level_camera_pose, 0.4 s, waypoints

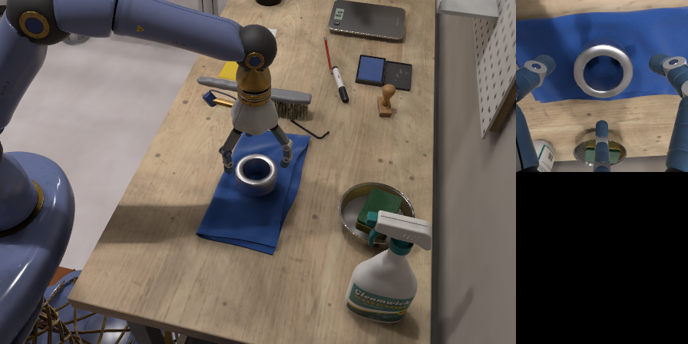R -4 719 664, 0 100 0, 78 0 63, 111, tips 0 -63 146, 55 31 147, -55 32 147. Camera 1723, 0 76 65, 100 -1 0
R499680416500600500578500563111t500500500i500500500m500500500

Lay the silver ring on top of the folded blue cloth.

R492663415500600500577501563111i501500500
